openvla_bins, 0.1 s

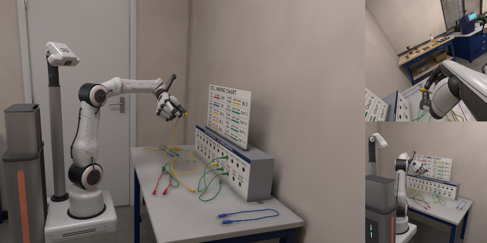R 11 -23 1299, 75 64 -19, -38 17 -91, 0, tips 24 52 155, 26 77 157, 9 64 89, -15 61 80, -31 59 73. Base. Camera 573, 4 -98 -20

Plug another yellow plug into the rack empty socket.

129 110 127 124 130 119 0 128 128 128 128 128 128 128 128 128 128 128 128 128 128 128 128 128 128
